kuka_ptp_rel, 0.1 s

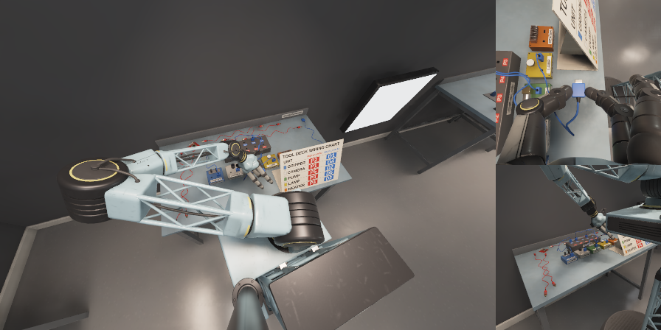R joints -68 71 -64 140 61 33 145, 418 -83 1072, -13 -57 -81, -99 17 4, 21, tips 0 -22 176, 30 98 175, 0 22 178, -30 100 174. Torso joints 752. Camera 4 176 1889, 49 -21 -85, -40 -92 0

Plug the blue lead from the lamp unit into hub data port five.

PTP_REL {A1 -1.05, A2 -2.28, A3 -1.87, A4 0.22, A5 -1.41, A6 -0.62, A7 -2.41}
GRIP(5.8)
SET_index({index_x 0.0, index_y -0.9, index_z 0.1})
SET_ring({ring_x 0.0, ring_y -1.4, ring_z 0.8})
